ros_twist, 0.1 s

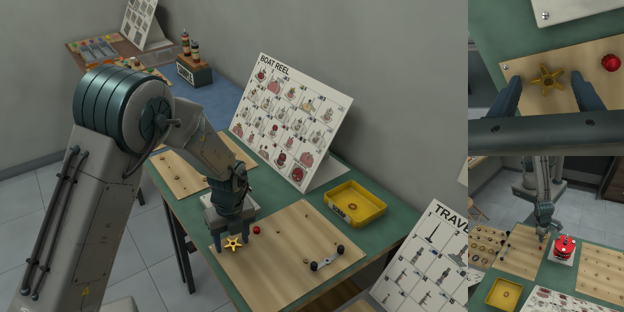R 413 305 14, -1 0 -100, 100 6 -1, 61. Camera 266 -257 731, 23 76 -61, 94 -33 -5

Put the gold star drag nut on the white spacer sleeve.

twist: {linear: {x: 0.003, y: 0.004, z: -0.002}, angular: {x: 0.00, y: 0.00, z: 0.00}}
gripper: {position: 0.028}
